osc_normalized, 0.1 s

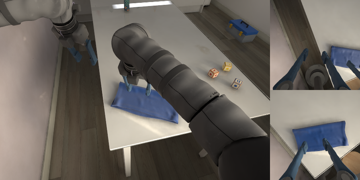R 642 58 837, 27 0 -96, 13 -99 3, 59. L 648 292 898, 27 3 -96, 13 -99 1, 52. Camera 272 -82 1290, 60 25 -76, 41 -91 2

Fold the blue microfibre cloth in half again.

[-0.014, 0.092, -0.027, 0.000, 0.000, 0.000, 0.06, 0.036, 0.151, 0.009, 0.004, 0.002, -0.001, 0.22]
